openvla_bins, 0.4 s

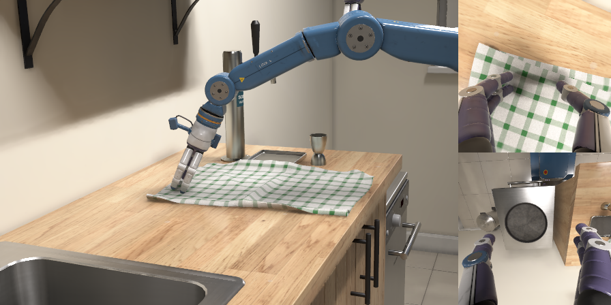R 378 -361 1929, 4 97 23, -40 23 -89, 126, tips 0 -75 146, 12 74 147, -12 74 147. L -108 63 1496, -40 88 27, 8 -25 96, 70, tips 0 44 145, 12 -43 147, -12 -43 147. Camera 1340, -4 -97 -23

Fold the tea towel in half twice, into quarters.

128 128 128 128 128 128 255 128 128 128 128 128 128 128 128 128 122 130 121 128 126 134 141 128 128 128 128 128 128 128 128 128
